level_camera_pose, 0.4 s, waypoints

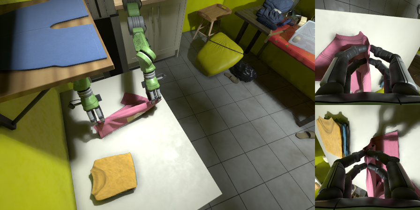R -279 669 337, 20 89 -41, -39 46 80, 1, tips 18 -11 145, 18 6 143, -18 7 143, -18 -8 144. L -2 683 474, 17 92 -35, 40 -39 -83, 0, tips 18 9 144, 18 -8 143, -18 -8 143, -18 8 143. Base. Camera 792, 2 84 55, 100 -2 0
R430667334520589459461546580001t500500500i500500500m500500500r500500500 L499671369517592465540461417000t500500500i500500500m500500500r500500500 B500500500

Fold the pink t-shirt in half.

R430667334520589459461546580000t500526484i500468479m500467477r500535475 L500671368517592465540461417000t500475486i500534478m500533479r500466478
